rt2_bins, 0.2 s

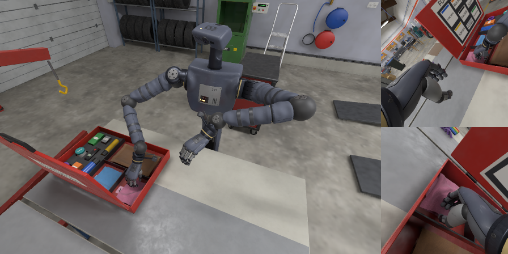R 539 -294 25, 0 -1 -100, 100 -6 0, 20, tips 15 30 124, 21 64 125, 4 64 125, -12 64 121, -28 67 110. L 479 4 318, 14 -11 -98, -77 62 -18, 39, tips 15 -20 124, 21 -74 125, 4 -74 126, -13 -74 122, -27 -77 109. Base. Camera 972 177 982, -70 -24 -67, -33 95 1

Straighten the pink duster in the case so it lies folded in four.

0 127 128 127 128 128 128 202 128 128 128 128 128 128 128 128 128 128 128 128 128 128 128 128 128 128 128 128 128 150 128 128 128 128 128 128 128 128 128 128 128 128 128 128 128 128 128 128
